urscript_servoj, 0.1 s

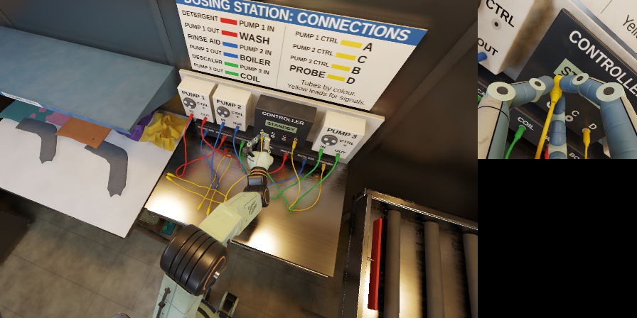R joints 10 24 108 147 51 -74, 691 -22 1171, 97 25 -6, 26 -96 11, 9, tips 0 -13 145, 11 5 145, -11 7 145. Torso joints 280. Base. Camera 199 -141 1909, 44 20 -88, 38 -93 -2
servoj([0.1824, 0.4191, 1.8868, 2.5702, 0.8960, -1.2989])
rq_move(238)
set_thumb([0.000, -0.013, 0.145])
set_index([0.011, 0.005, 0.145])
set_middle([-0.011, 0.007, 0.145])
set_torso([0.280])
set_base([0.000, 0.000, 0.0000])

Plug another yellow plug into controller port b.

servoj([0.1763, 0.4687, 1.8413, 2.5988, 0.7901, -1.2383])
rq_move(255)
set_thumb([0.000, -0.009, 0.143])
set_index([0.007, 0.003, 0.143])
set_middle([-0.006, 0.003, 0.143])
